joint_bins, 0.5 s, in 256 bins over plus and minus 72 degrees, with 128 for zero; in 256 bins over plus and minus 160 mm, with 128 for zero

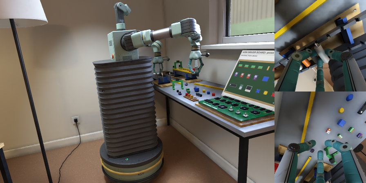R joints 101 45 -109 102 -113 92 29, 500 -245 859, 1 0 -100, -100 1 -1, 30, tips 0 -23 147, 20 12 147, -20 12 147. L joints 90 32 -101 132 -128 98 -20, 349 108 823, 0 0 -100, -1 -100 0, 22, tips 0 23 147, 14 -9 145, -14 -9 145. Torso joints 288. Base. Camera -276 -1470 1093, 24 94 -24, 96 -27 -10

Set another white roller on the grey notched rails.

128 128 128 128 128 128 128 54 128 128 128 128 128 128 128 128 128 126 128 127 128 126 127 129 32 128 128 128 128 128 128 128 128 128 128 128 128 128
